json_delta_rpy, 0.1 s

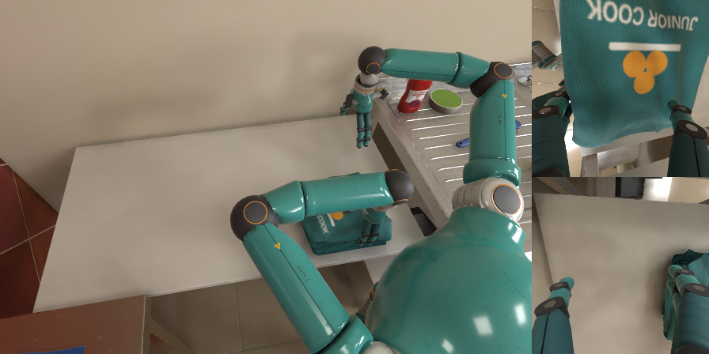R 495 -342 151, 0 0 -100, -87 50 0, 126, tips 0 -75 146, 12 74 146, -12 74 146. L 302 -115 95, 21 -16 -97, 77 -59 26, 126, tips 0 75 145, 12 -72 148, -12 -74 147. Base. Camera 191 372 842, 42 -43 -80, -72 -70 0

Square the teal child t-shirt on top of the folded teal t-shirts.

{"left": {"position": {"x": 0.1, "y": 2.1, "z": 7.2}, "index": {"index_x": 0.0, "index_y": -1.7, "index_z": -0.3}}}
